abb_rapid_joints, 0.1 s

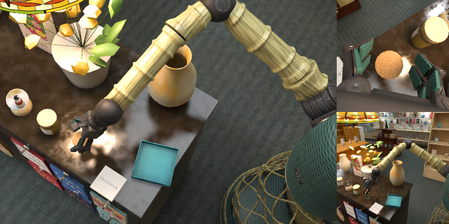R joints 129 36 38 91 94 44 57, 939 -295 118, 53 -5 -84, -9 -100 0, 86. Torso joints 655. Camera 827 274 1541, -15 -39 -91, -98 21 7
MoveAbsJ [128.6,35.9,37.8,91.4,93.5,43.7,56.6], vmax, fine, tool0;
g_MoveTo 85.9;
Set_torso [655.2];

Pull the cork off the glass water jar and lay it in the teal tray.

MoveAbsJ [127.9,35.6,37.7,91.0,93.1,43.1,56.9], vmax, fine, tool0;
